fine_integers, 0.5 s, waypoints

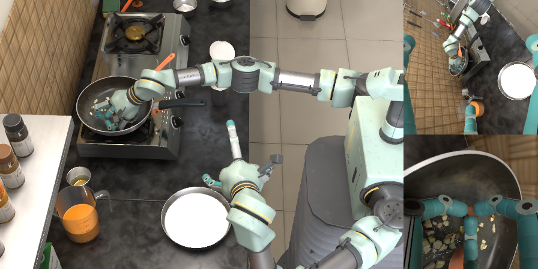R 841 -202 993, 71 1 -71, 47 -75 46, 10, tips 0 -13 131, 11 7 132, -11 6 132. L 431 191 1335, 13 -90 -42, -92 4 -38, 142, tips 0 82 147, 71 -41 147, -71 -41 147. Camera 444 1019 2422, 5 -63 -77, -100 -5 -2
84141,-20188,99287,25033,9590,10474,959,0,-1314,13066,1089,651,13158,-1082,637,13153,43079,19062,133452,13699,-18252,12873,14210,0,8202,14656,7110,-4105,14652,-7111,-4104,14652

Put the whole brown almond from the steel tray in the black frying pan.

84207,-20272,99241,25027,9596,10437,1387,0,-1620,13069,1294,778,13203,-1294,751,13186,43128,19052,133432,13704,-18263,12861,14210,0,8202,14656,7110,-4105,14652,-7111,-4104,14652
